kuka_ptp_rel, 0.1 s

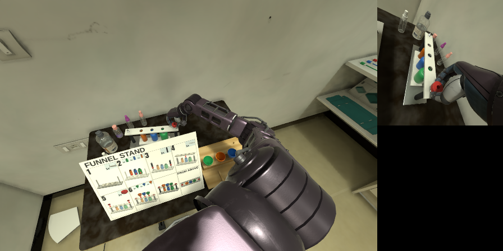R joints 16 49 -20 88 58 -53 -12, 501 -316 145, 0 0 -100, 94 35 0, 21, tips 13 21 105, 19 55 105, 6 55 105, -9 36 47, -18 35 43. Torso joints 779. Base. Head -42 52. Camera 106 -53 743, 45 -41 -79, -68 -74 0

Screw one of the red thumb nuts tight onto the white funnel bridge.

PTP_REL {A1 0.11, A2 0.12, A3 0.05, A4 -0.19, A5 0.28, A6 -0.04, A7 -0.26}
GRIP(6.1)
